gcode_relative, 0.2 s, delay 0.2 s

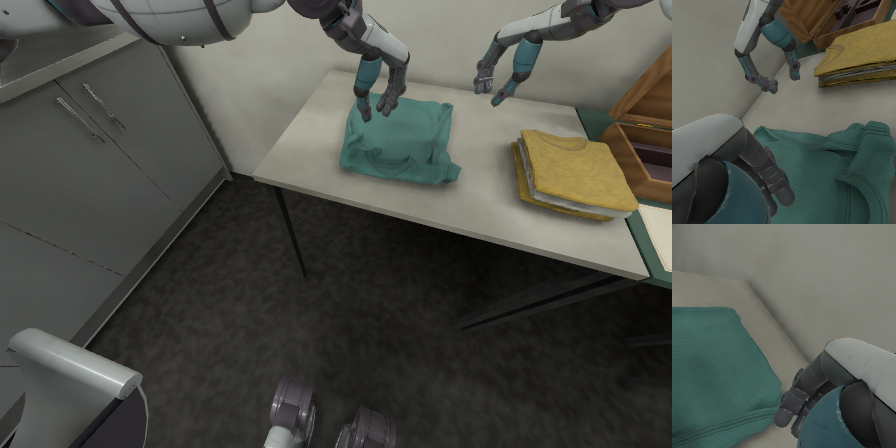R 873 -166 144, 4 1 -100, 84 54 4, 32, tips 21 31 153, 30 84 155, 6 84 154. L 721 75 143, 5 -2 -100, -74 67 -5, 25, tips 22 -35 153, 30 -81 154, 6 -81 154. Base. Head 17 57. Camera 246 20 412, 52 16 -84, 29 -96 0

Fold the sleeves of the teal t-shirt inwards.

T1 G91 G1 X21.5 Y7.4 Z-7.3 A-0.1 B0.6 C4.7 S31.9
T2 G91 G1 X-2.8 Y-24.6 Z-8.2 A0.1 B0.3 C-6.8 S25.0
